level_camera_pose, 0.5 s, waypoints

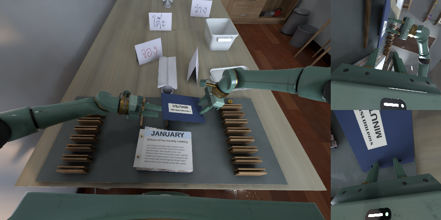R 178 557 388, -39 92 -1, -5 -1 100, 40. L -35 483 316, 94 34 5, 34 -94 1, 40. Base. Head 2 56. Camera 1342, 0 83 56, 100 0 0
R545639347461592499495499600040 L491621329594534505534406501040 B500500500 E500500

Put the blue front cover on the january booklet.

R545640347461592499495499600040 L495621329593536506536407500040
